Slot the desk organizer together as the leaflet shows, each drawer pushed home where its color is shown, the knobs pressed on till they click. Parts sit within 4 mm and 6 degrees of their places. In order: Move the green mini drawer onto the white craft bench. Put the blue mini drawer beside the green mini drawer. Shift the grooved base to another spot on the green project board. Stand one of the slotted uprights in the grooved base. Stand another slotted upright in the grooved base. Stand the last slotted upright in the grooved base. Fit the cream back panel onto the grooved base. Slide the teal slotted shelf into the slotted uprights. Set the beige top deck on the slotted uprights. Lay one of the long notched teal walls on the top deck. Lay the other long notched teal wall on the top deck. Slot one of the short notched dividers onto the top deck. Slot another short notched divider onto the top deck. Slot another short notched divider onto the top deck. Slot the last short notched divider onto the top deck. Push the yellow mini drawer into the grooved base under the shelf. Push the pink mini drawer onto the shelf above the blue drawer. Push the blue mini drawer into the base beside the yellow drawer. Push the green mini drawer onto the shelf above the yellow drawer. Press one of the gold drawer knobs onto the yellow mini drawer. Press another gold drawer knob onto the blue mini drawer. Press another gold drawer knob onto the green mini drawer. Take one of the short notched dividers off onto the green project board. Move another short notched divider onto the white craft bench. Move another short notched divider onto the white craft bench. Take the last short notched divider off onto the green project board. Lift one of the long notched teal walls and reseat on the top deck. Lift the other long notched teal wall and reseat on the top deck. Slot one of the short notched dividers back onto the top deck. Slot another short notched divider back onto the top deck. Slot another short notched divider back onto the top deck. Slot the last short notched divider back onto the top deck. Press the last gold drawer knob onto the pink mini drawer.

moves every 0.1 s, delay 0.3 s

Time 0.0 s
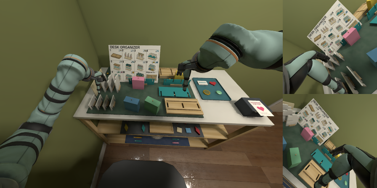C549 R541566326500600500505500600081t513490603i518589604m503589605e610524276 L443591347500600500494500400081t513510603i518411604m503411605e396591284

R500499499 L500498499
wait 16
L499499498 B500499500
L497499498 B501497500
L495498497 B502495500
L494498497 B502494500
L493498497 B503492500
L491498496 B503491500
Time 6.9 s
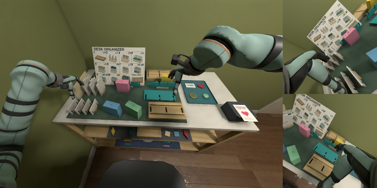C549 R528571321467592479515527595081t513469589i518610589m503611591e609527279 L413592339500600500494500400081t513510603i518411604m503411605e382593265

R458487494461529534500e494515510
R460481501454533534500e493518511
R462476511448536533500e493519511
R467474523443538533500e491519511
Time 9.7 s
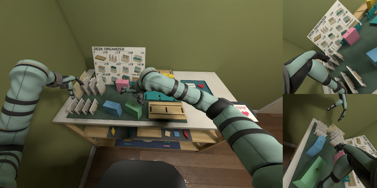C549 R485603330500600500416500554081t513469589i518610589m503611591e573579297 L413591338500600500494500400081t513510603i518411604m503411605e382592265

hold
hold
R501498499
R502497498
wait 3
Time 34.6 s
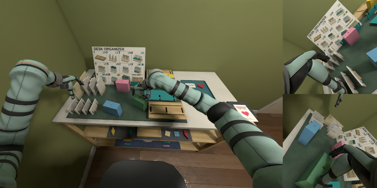C549 R494614345500600500418500557081t513481599i517581607m503583606e575583294 L413591338500600500494500400081t513510603i518411604m503411605e382592265

hold
hold
hold
R501495498
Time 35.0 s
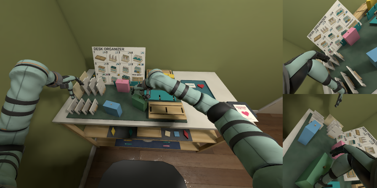C549 R494614345500600500418500557081t512488603i517588605m503589606e575583294 L413591338500600500494500400081t513510603i518411604m503411605e382592265

R501492498500501500500t500501500
R501492499500505500500
R501493499500508500500t500502501i500499501m500499500
R502495499500511500500
R502497499500514500500i500498501m500498500
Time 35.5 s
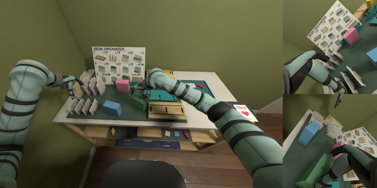C549 R494613344500600500418500557081t512489603i518589604m503589606e576582294 L413591338500600500494500400081t513510603i518411604m503411605e382592265

R501498499501515500500
R501499498501515500500t500501500
R501499498500515500500t500504501i500498501m500501500
R501499499500515500500t500501500i500499500m500498499
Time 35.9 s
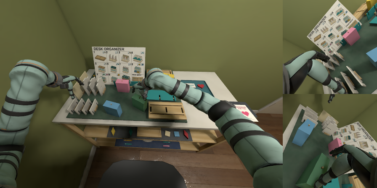C549 R494611344500600500429500570081t513491604i517587605m503588606e576581295 L413591338500600500494500400081t513510603i518411604m503411605e382592265

R501499499500515500500
R501499498500515500500t500501500i501500500m500499500
R501499498500515500500t500501500i500502499m500499500
R501499498500515500500i500502499m500498500
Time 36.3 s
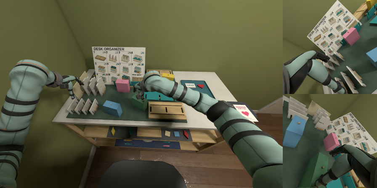C549 R495611344500600500447500585080t513493604i517585606m503587606e574582295 L413591338500600500494500400081t513510603i518411604m503411605e382592265

R501498499501516500500t500504501m500498500
R502498499501516500500t500501500m500498500
R502499498500515500500t500503501i500504499
R502499499500515500500t500507501i500502500m500498500
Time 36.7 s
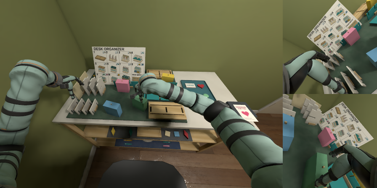C549 R495612344499600500468500595077t513494604i517582606m503585605e571582296 L413591338500600500494500400081t513510603i518411604m503411605e382592265

R501498499500515500500t499500500i500501499m500499500
R500498498500515500500t500502500i500501499m500499500
R501499498500515500500t500497499m500499500
R501499499500515499500i501500500
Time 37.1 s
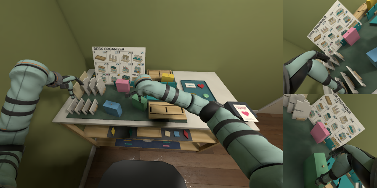C549 R495612344499600500492500600073t513498605i517583606m503583605e567583296 L413591338500600500494500400081t513510603i518411604m503411605e382592265

R501498498500515499500t500504500i500496501m500497500
R501498498500515500500t500501500i500498500m500498500
R501499498500515500500t500502500i500499500
R502499498501515500500t500506500i500497500m500497500e488496502
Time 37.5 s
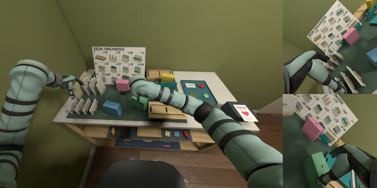C549 R495612344500600500515500599073t513498605i518584605m503582605e561584296 L413591338500600500494500400081t513510603i518411604m503411605e382592265

R502499498501515500500t500499500i500499500m500499500e491489505
R501499499500515500500t500503500i500498500m500498500e491486507
R501501499500513500500t500498499m500501500e492488505
R502504499500509499500t500499500m500501500e494492503
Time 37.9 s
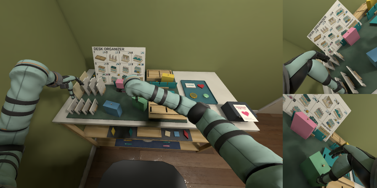C549 R495612344499600500537500593067t513501605i518581606m504579605e556584296 L413591338500600500494500400081t513510603i518411604m503411605e382592265

R502507499500505500500m500501500e497495502
R502511499e500499501
R501512499
R501512499500500500500
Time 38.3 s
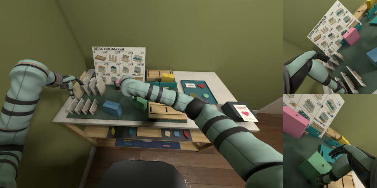C549 R495613344500600501554499584065t513501604i518579606m504579605e553580298 L413591338500600500494500400081t513510603i518411604m503411605e382592265

R501509498
R501505498
hold
hold
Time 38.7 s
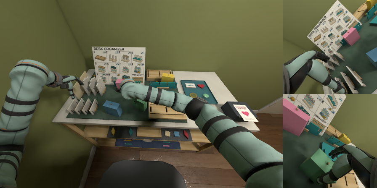C549 R496619344500600501556499583066t513500605i518579606m504579605e553580298 L413591338500600500494500400081t513510603i518411604m503411605e382592265

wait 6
Rt500504500i500497500m500495500
Rt500509500i500491500m500489500
Rt500511500i500490500m500488500
Rt500510500i500490500m500489500
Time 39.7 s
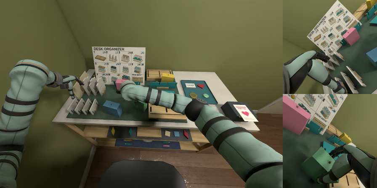C549 R496621344500600501556500583066t513500605i518578606m504579605e553581298 L413591338500600500494500400081t513510603i518411604m503411605e382592265

Rt500503500i500497500m500495500
Rt500503500i500495500m500497500
Rt500503500
Rt500500499i500499500
